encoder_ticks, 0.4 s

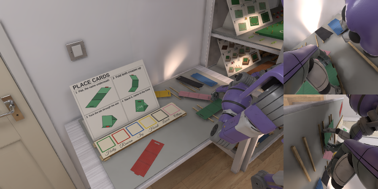R joints 30 84 -38 133 8 -10 -12, 431 -209 882, 82 -1 -57, 1 100 0, 0, tips 22 44 81, 18 48 125, 6 44 74, -10 40 66. L joints 54 0 -60 109 -9 -103 57, 420 -95 830, 0 0 -100, -100 2 0, 63, tips 15 -8 124, 21 -85 125, 4 -86 125, -12 -86 121. Torso joints 412. Base. Camera -77 703 1531, 71 -40 -58, -54 -84 -9
2385,3001,1611,3559,2135,1932,1909,0,22,44,81,18,48,125,6,44,74,-10,40,66,2662,2046,1364,3292,1943,874,2693,63,15,-8,124,21,-85,125,4,-86,125,-12,-86,121,412,0,0,2048

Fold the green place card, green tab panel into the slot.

2389,3001,1608,3559,2138,1931,1906,0,22,44,81,18,48,125,6,44,75,-10,40,66,2662,2045,1366,3286,1947,873,2692,67,16,-5,124,21,-88,125,4,-88,125,-12,-88,121,412,0,0,2048
